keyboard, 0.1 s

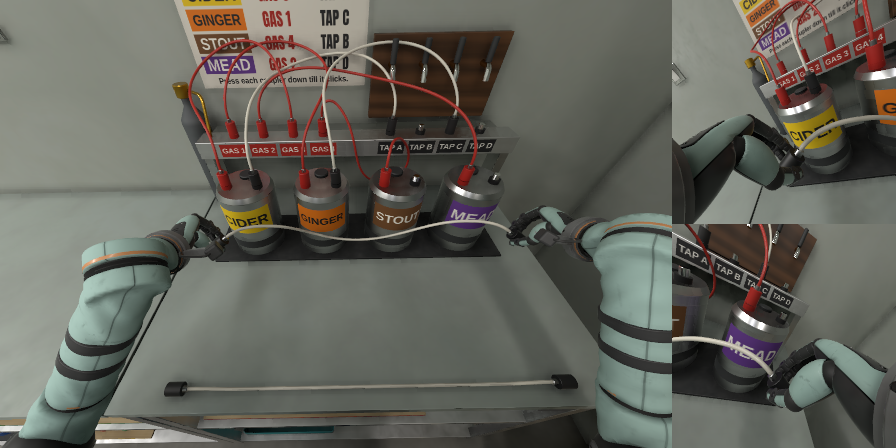R 353 371 333, -22 91 34, 42 -23 88, 17, tips 13 24 104, 18 54 106, 4 55 105. L -239 367 322, 22 89 40, 44 28 -85, 18, tips 13 -22 104, 18 -52 106, 3 -52 105. Base. Head 0 32. Camera 536, -1 71 71, 100 1 0

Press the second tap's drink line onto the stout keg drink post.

R> a4 r6 s1 i1 e1 j2 x15 L> r6 i1 q1 l2 x15
